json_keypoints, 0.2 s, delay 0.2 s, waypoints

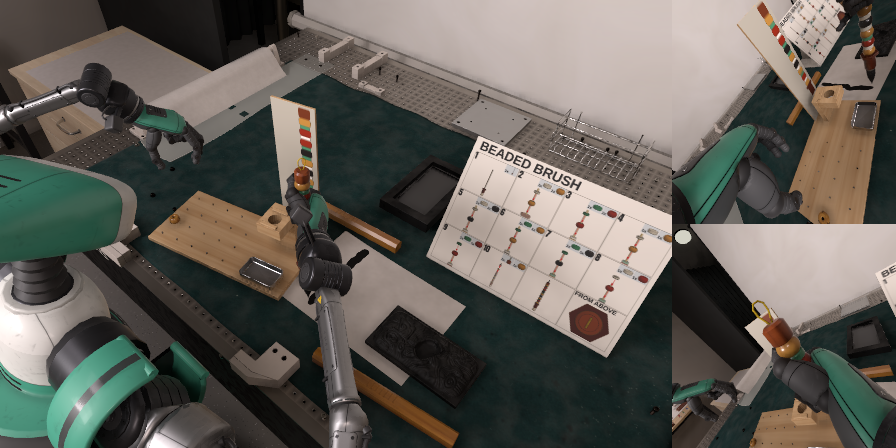R 465 -75 1085, -8 96 -26, 99 9 6, 0, tips 52 84 80, 21 46 75, 6 39 65, -10 36 61, -28 89 109. L 447 220 1033, 0 0 -100, -89 46 0, 56, tips 15 -11 124, 24 -82 125, 6 -82 125, -10 -40 66, -21 -39 59. Base. Camera 45 -598 1706, 52 47 -72, 66 -75 -1
{"right": {"points": [473.9, -191.1, 1116.3, 454.9, -76.4, 1084.9, 474.8, -74.6, 1086.1], "thumb": [52.0, 84.1, 79.7], "index": [21.1, 46.3, 75.4], "middle": [5.6, 39.5, 65.2], "ring": [-10.3, 35.7, 60.6], "little": [-27.7, 88.8, 108.8]}, "left": {"points": [447.3, 219.7, 1153.5, 413.6, 237.2, 1033.5, 481.0, 202.4, 1033.5], "thumb": [14.8, -11.4, 124.3], "index": [24.0, -82.4, 125.3], "middle": [6.3, -81.9, 125.1], "ring": [-9.7, -39.9, 66.2], "little": [-21.4, -39.3, 59.4]}, "base": [0.0, 0.0, 0.000]}

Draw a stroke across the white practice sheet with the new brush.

{"right": {"points": [474.1, -191.1, 1117.5, 454.7, -76.7, 1085.2, 475.3, -74.7, 1086.5], "thumb": [50.5, 85.9, 78.2], "index": [21.2, 45.1, 73.8], "middle": [4.9, 40.0, 63.4], "ring": [-9.6, 38.3, 57.9], "little": [-27.3, 88.9, 108.9]}, "left": {"points": [446.9, 220.4, 1153.2, 413.7, 237.8, 1033.1, 480.8, 203.2, 1033.2], "thumb": [14.5, -11.6, 124.5], "middle": [6.7, -81.7, 125.3], "ring": [-10.4, -40.3, 65.6], "little": [-21.1, -39.5, 59.5]}, "base": [0.2, 0.0, 0.000]}
